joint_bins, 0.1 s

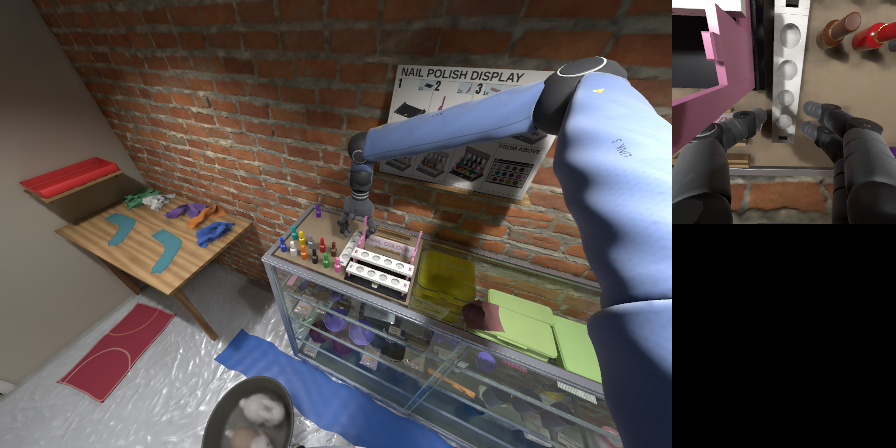R joints 107 23 -120 97 -65 12 99, 800 -84 1158, 1 1 -100, 44 90 2, 47, tips 0 -35 177, 15 34 178, -15 34 178. Torso joints 944. Base. Head 0 40. Camera 144 -5 1769, 76 0 -65, 0 -100 0

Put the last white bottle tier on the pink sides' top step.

127 128 128 128 128 127 128 78 128 128 128 128 128 128 128 128 128 128 128 128 128 128 128
